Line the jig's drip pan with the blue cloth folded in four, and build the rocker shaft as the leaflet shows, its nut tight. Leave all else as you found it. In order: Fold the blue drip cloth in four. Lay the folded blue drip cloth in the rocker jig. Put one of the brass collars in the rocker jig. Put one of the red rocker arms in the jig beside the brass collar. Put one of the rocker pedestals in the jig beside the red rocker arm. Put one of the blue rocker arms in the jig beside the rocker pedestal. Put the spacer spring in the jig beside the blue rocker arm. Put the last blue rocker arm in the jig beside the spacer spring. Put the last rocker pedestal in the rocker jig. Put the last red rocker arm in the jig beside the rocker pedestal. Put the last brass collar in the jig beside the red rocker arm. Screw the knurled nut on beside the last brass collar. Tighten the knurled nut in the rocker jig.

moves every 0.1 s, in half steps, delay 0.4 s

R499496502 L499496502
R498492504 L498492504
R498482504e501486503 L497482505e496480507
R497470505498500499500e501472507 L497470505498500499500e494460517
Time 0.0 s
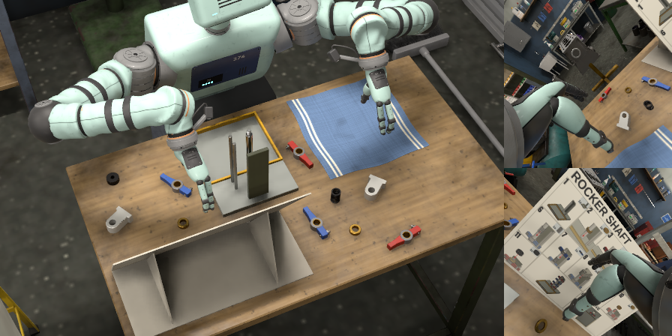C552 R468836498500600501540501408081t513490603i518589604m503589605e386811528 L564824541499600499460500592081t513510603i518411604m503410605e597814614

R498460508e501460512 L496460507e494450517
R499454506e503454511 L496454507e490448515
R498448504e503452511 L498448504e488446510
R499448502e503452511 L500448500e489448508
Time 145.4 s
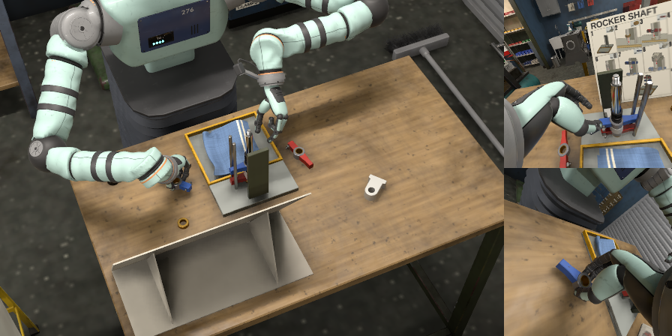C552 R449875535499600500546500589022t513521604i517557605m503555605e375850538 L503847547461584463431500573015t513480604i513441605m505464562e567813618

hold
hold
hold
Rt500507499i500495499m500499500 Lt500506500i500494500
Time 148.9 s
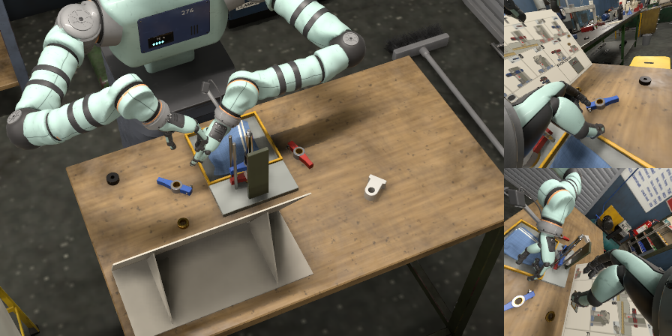C552 R460824521498600501600502498040t513513604i518565606m504566605e373815528 L459866544450586511520500598026t513487604i513434605m505464562e552829598

hold
hold
hold
hold
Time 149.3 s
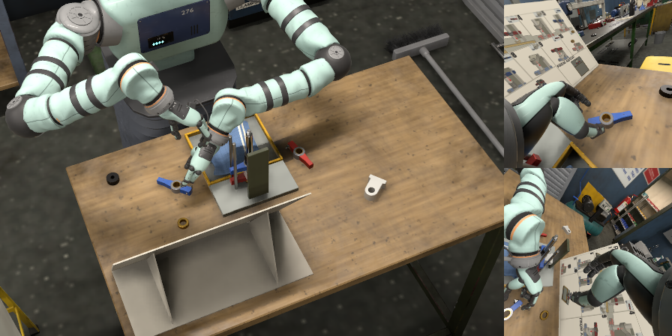C552 R463815518499600501596501472040t513513604i518565606m504566605e375806528 L455869533449586506512500599026t513487604i513434605m505464562e544832592

L492514503499496502500
L484532505499494502500
L481536506
L481534506500498500500
L484528505500498500500
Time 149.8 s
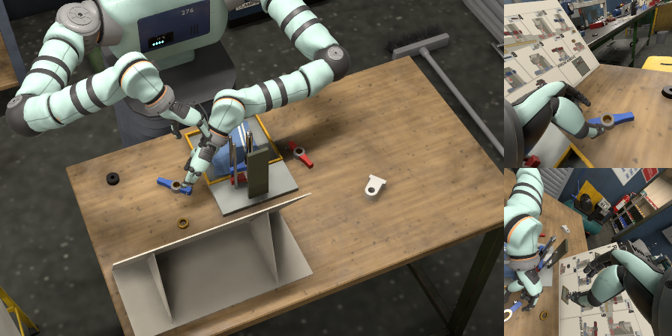C552 R463815518499600501596501471040t513513604i518565606m504566605e376806528 L455870533450586506511500599026t513487604i513434605m505464562e544832592

L488520505
L495510504
hold
hold
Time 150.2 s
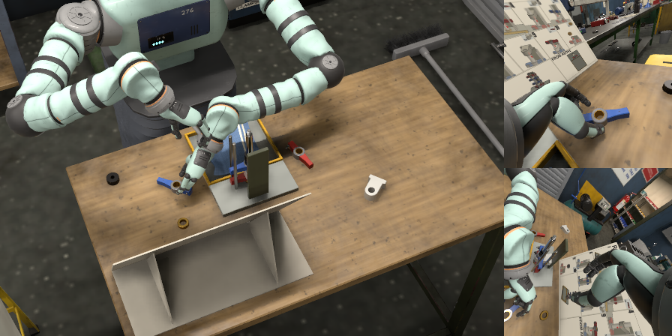C552 R463815518499600501596501471040t513513604i518565606m504566605e376806528 L451877533449586504508500600026t513487604i513434605m505464562e540839592

hold
Lt500494500i500505500
hold
Li500505500
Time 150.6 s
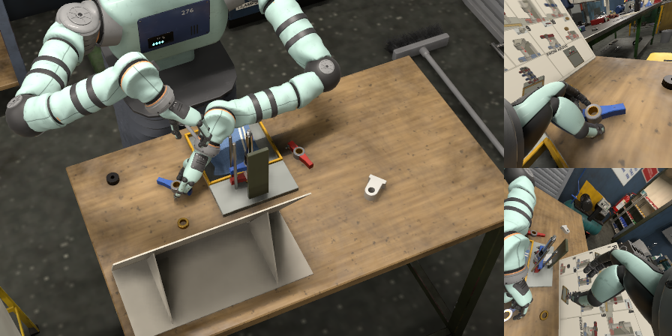C552 R463815518499600501596501471040t513513604i518565606m504566605e376806528 L449881534449586504508500600026t513487604i513434605m505464562e539842592

Lt500496500i500505500
Lt500496500i500505500
Li500505500
Lt499500500i500501500
Lt500496499i500505499
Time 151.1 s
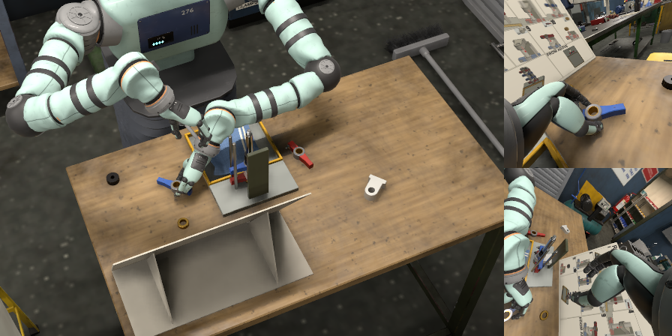C552 R463815518499600501596501471040t513513604i518565606m504566605e376806528 L449881534449586504508500600018t513482604i513439605m505464562e539842592

Lt501491498i501510497m501500498
Lt501488497i501512496m501500497
hold
Lt501487497i501512497m500500497
Lm500500497
Li502512497
Li502513497m500500497
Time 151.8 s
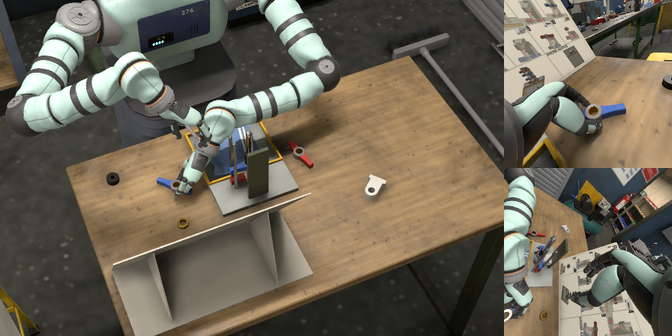C552 R463815518499600501596501471040t513513604i518565606m504566605e376806528 L449881534449586504508500600014t513480604i513443605m505464560e539842592

Lt501487497
Lm500500498
L501490503
L501476503m500499498e503480495
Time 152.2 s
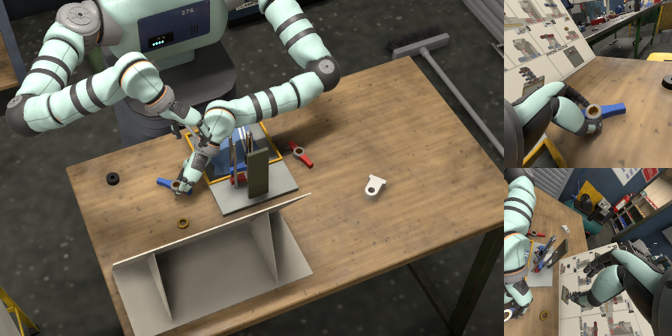C552 R463815518499600501596501471040t513513604i518565606m504566605e376806528 L449881534449586504508500600013t513479604i512443605m506464556e539842592

L498468504e504476493
L498470504e503482495
L500478504e502488496
Le503494499
hold
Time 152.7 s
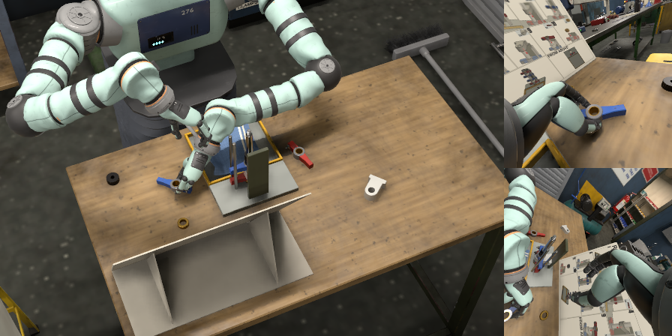C552 R463815518499600501596501471040t513513604i518565606m504566605e376806528 L449879534449586504508500600013t513479604i512443605m506464554e539840592

hold
hold
L512468508500492504500
L522436514500482509500
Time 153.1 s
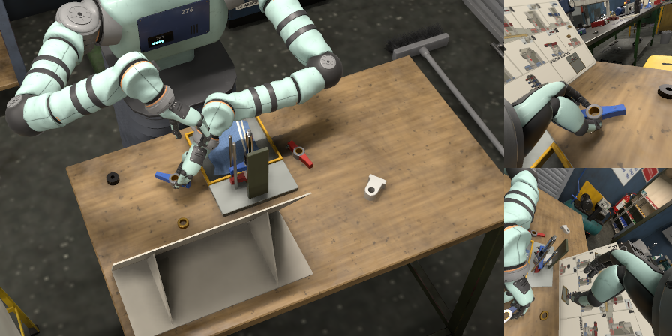C552 R463815518499600501596501471040t513513604i518565606m504566605e376806528 L449875534449586504508500600014t513479604i512443605m506463553e539837591

L532416517499476511500
L538406518499472511500
L541400517500470509500
L543398518500470504500
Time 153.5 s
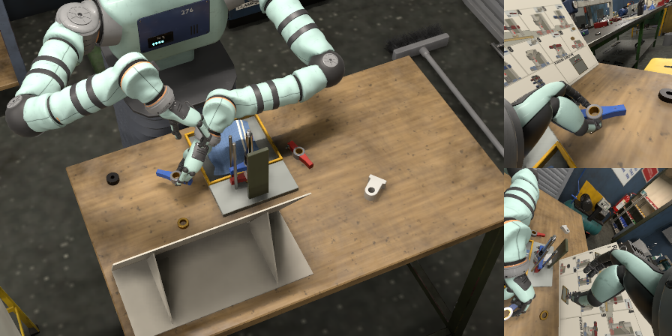C552 R463815518499600501596501472040t513513604i518565606m504566605e376806528 L451870535447585501503500600014t513479604i512443605m506463553e541836591

L545400517501470498500e524412506
L552402513503470495500
L565412509505468491500
L579426505505464491500
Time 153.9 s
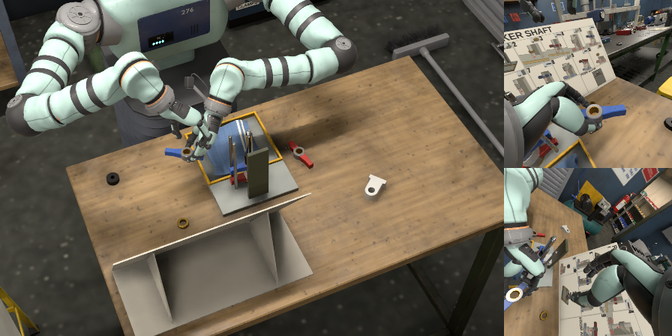C552 R463815518499600501596501471040t513513604i518565606m504566605e376806528 L459850538442580489482501598014t513479604i512443605m506463553e548828594

L589446501503462495500
L596468498502464496500
L585490497500468500500
L566504498499474502500
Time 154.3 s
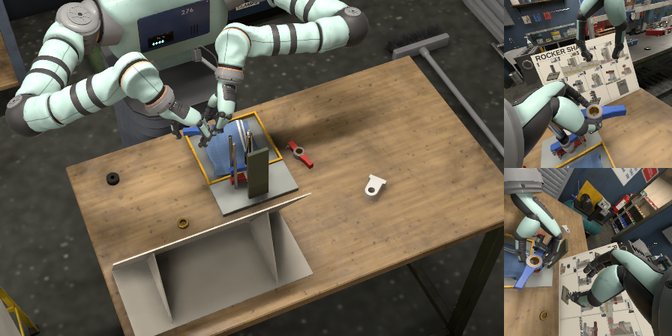C552 R463815518499600501596501472040t513513604i518565606m504566605e376806528 L473831539449583477459500591013t513479604i512443605m506463553e553808597

L538508500498484499500
L515508501
L503504504500498500500
hold
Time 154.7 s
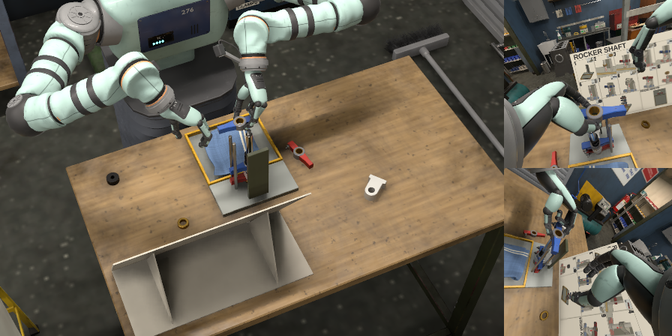C552 R463815518499600501596501472040t513513604i518565606m504566605e376806528 L492826538457583466437500578013t513479604i512443605m506463553e559799606

hold
hold
L497498505496500503500
L496502507495500506500
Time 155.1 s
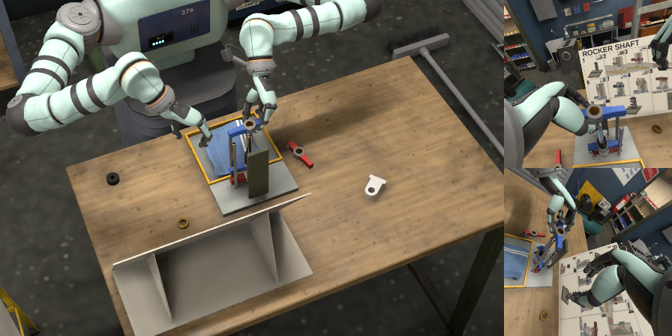C552 R463815518499600501596501471040t513513604i518565606m504566605e376806528 L495828538459583463433500575013t513479604i512443605m506463553e561800609

L497506510495502506500
L497508510495502506500
L498514508
L498520504
L497522501
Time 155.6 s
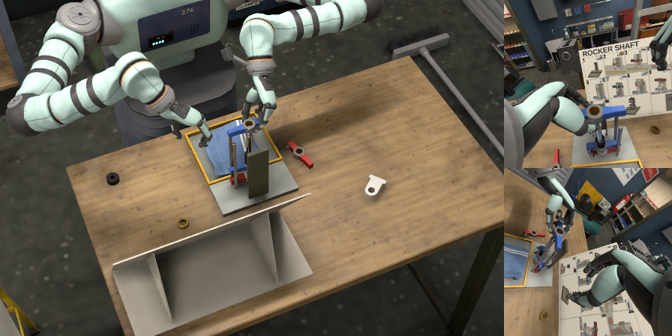C552 R463815518499600501596501472040t513513604i518565606m504566605e376806528 L495828538457582461433500575013t513479604i512443605m506463553e562801610

L498520504
L498520504
L498528504
L496542503
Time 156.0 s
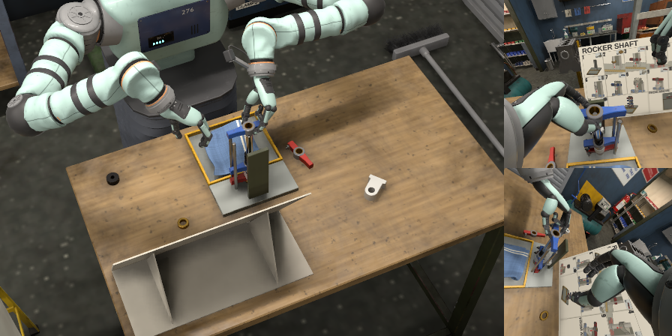C552 R463815518499600501596501471040t513513604i518565606m504566605e376806528 L495832539454580460434500575013t513479604i512443605m506463553e563805611

L496552503t500488497m500499500
L495550504
L495544504
L495530504
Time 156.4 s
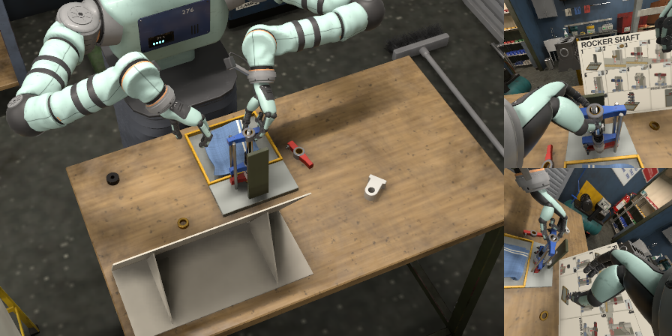C552 R464815518499600501596502472040t513513604i518565606m504566605e376806528 L495838539454579460434500575012t513478604i512443605m506463553e563809611

L494514503
L494504503
hold
hold
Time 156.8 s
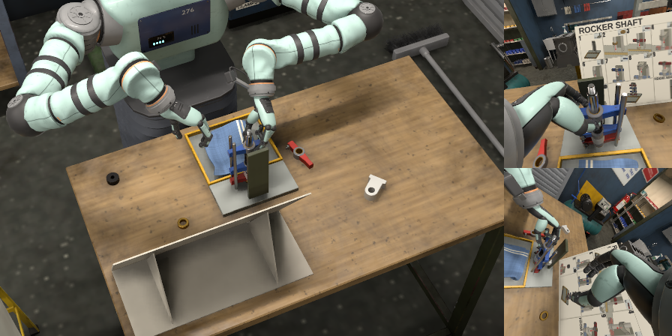C552 R463815518499600501596502472040t513513604i518565606m504566605e376806528 L495849539455580460434500575013t512477604i512442605m506462553e563817611

hold
Lt500495499i501507499
Lt501500500i500501500
Lt500501500i500499500
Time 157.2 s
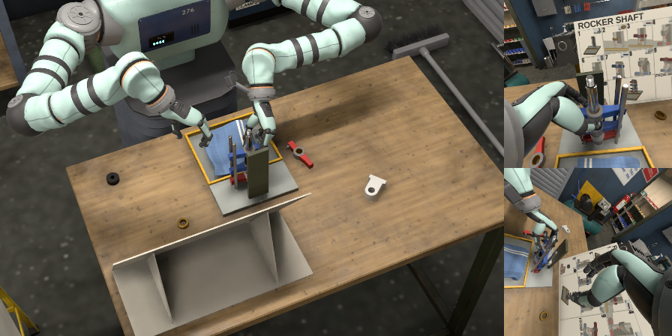C552 R464815518499600501596502471040t513513604i518565606m504566605e376806528 L495851539455579460434500575012t512477604i512442605m506462553e563819611

Lt500502500i500499500
Lt500503500i500499500
Lt500503500i500499500
Lt500503500i500498499
Li501498499
Lt500502500
Li501500500m500500501
L503492506t501502500m500501504
L510482512i500501500m500502506
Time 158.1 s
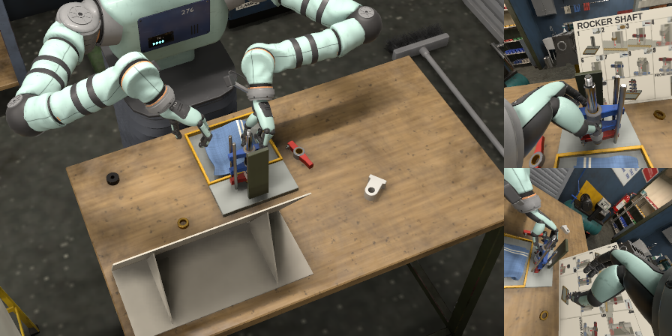C552 R463815518499600501596501471040t513513604i518565606m504566605e376806528 L494851540454580460434500575019t512481604i512437605m506462553e563819611

L517472520m500501506
L527464530m500500505
L546466533502498496500m500500504
L566474530505494494500
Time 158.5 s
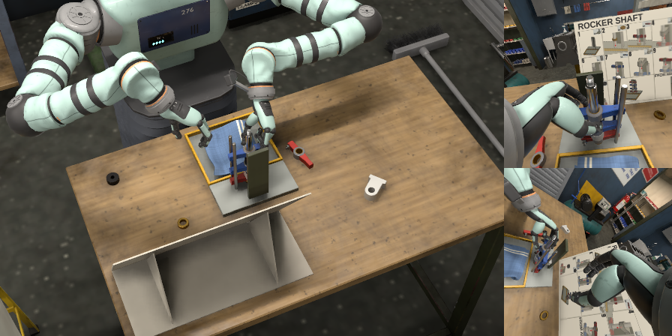C552 R463815518499600501596501471040t513513604i518565606m504566605e376806528 L495850540454579460434500575020t512482604i513437605m506463555e563819612

L583484523510492489500
L598492510515490485500
L606500496518486482500
L603508488521484482500
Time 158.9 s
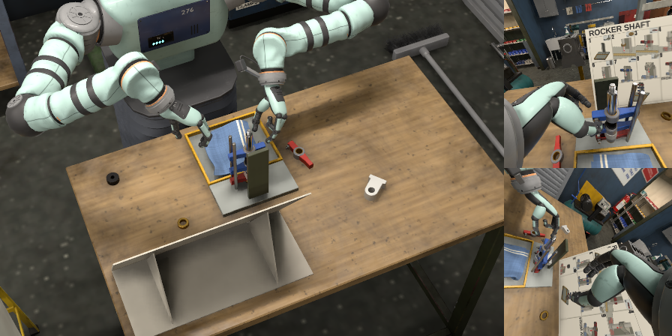C552 R463815518499600501596501472040t513513604i518565606m504566605e376806528 L503844546456581460433501574020t513483604i512437605m506464561e568813620

L599514479521486482500
L597520469521486482500
L597530465522484480500
L594540463522484480500
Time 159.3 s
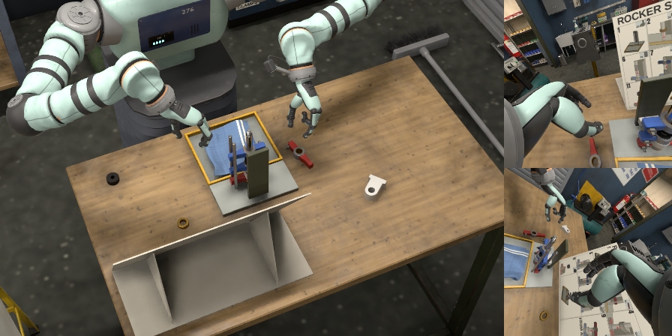C552 R463814518499600501596501471040t513513604i518565606m504566605e376806528 L526844547469589467427500568020t513483604i512437605m506464562e572806633

L589550463521484482500
L584558465522486484500
L572560470520486483500
L555556477516488486500
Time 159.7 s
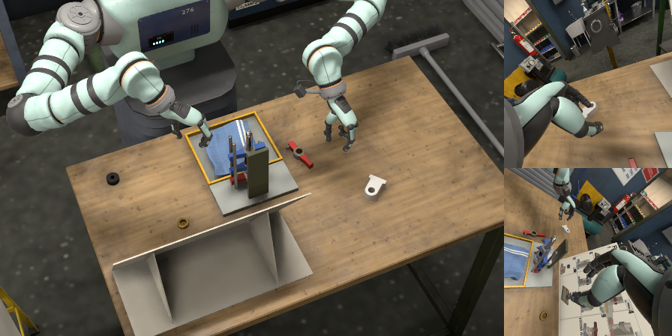C552 R463815518499600501596501471040t513513604i518565606m504566605e376806528 L548850540484597480420499560020t513483604i512437605m506464562e571806631

L535538484510492489500
L513516496
hold
hold
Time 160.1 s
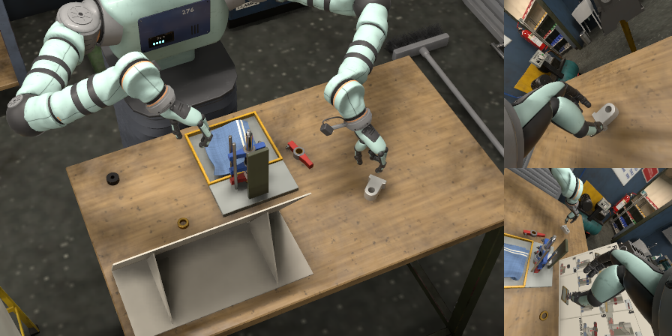C552 R464815518499600501596502471040t513513604i518565606m504566605e376806528 L566864534496600495414499551020t513483604i512437605m506464562e568812621

L497496501500500500500
L498498499
hold
hold
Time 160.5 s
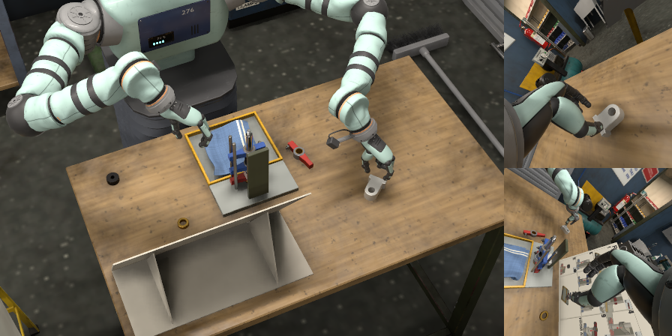C552 R463814518499600501596501472040t513513604i518565606m504566605e376806528 L570867532499600498413500549020t513483604i512437605m506464562e567815618

hold
hold
hold
L497496501
hold
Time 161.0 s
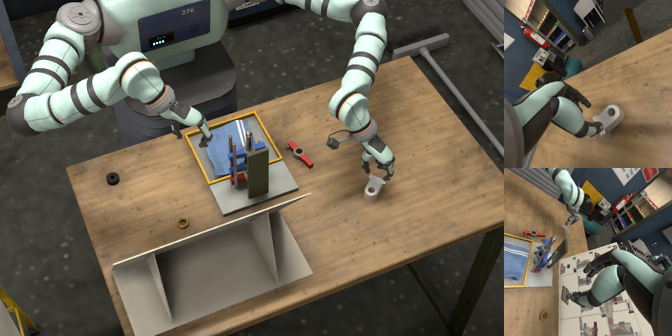C552 R463815518499600501596502471040t513513604i518565606m504566605e376806528 L570868532499600498413500549020t513483604i512437605m506464562e567815617

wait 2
Lt500501501i500499501m500500501
Lt500507502i501493502m499499510
Lt500516501i503483501m498492527
Lt500523499i504480499m498468539
Lt500521498i504481498m499449533
Lm500461518
Lm500475503
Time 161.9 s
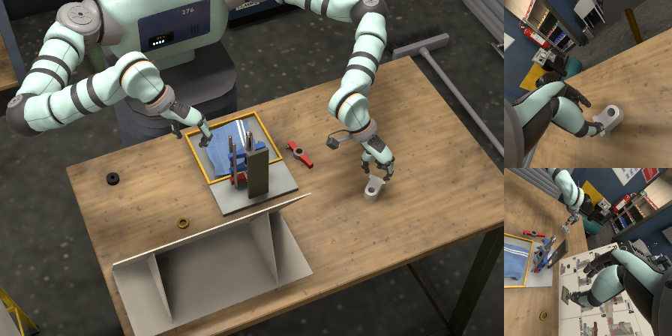C552 R463815518499600501596501471040t513513604i518565606m504566605e376806528 L570867532499600498413500549023t512485605i513435606m505464564e567815617

Lm500489499
hold
hold
hold
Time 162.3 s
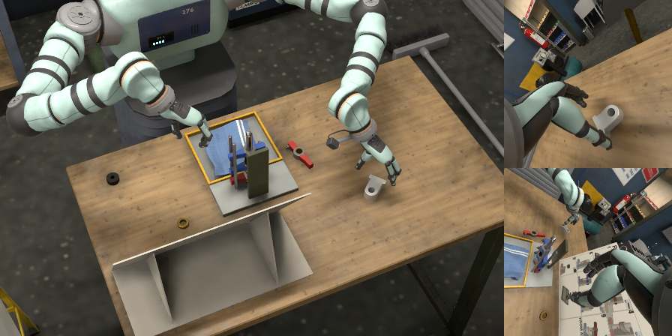C552 R463815518499600501596501471040t513513604i518565606m504566605e376806528 L570867532499600498413500549079t512509604i517413605m503422606e567815617

hold
hold
hold
L498498504t500498501i500501501m500501500
L497514501501498498500t500490501i500510501m500506500
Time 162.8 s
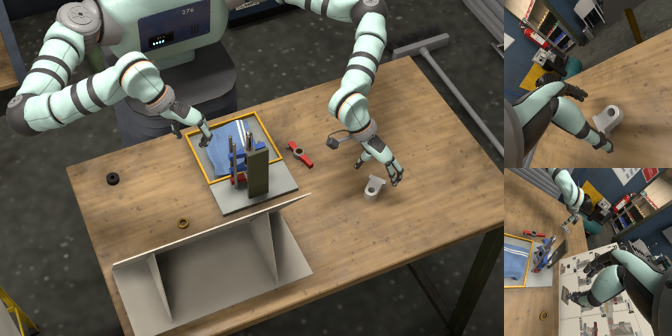C552 R463815518499600501596501471040t513513604i518565606m504566605e376806528 L570867532499600498413500549081t512510603i517411604m503411605e567815617

L498532499t500484501i500515501m500512500
L498540499t501488501m500512500
L499540502t501492500i501510500m500512500e494516490
L496534503t501497499i501505500m500512500
L496524503t500499498i500505500m500505500
L499512502500498500500t500494499i500504500m500505500
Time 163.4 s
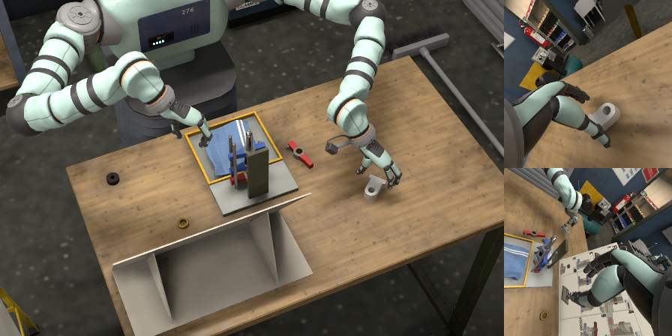C552 R463815518499600501596501471040t513513604i518565606m504566605e376806528 L569873532500600499412500548067t512501604i517423606m503419605e566817616

Lt500498500m500501500
Lt500493500i500506500m500504500
Lt500497500i500501500m500502500
Lt500497500i500502500
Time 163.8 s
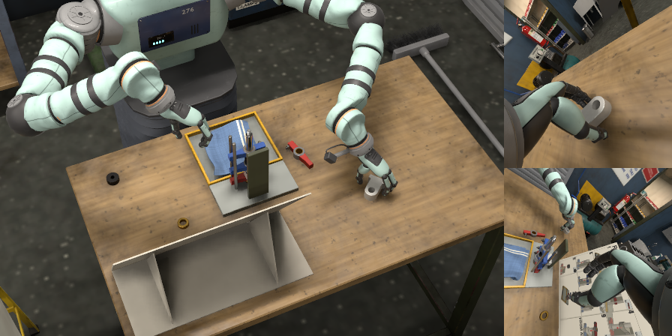C552 R463815518499600501596501472040t513513604i518565606m504566605e376806528 L569880532500600499412500548052t513495605i518430605m503430605e565820616

Li500502500m500502500
Lt500496500i500505500m500505500
Li500505500m500505500
Lt500495500i500505500m500505500
Lt499495500i500506500m500505500
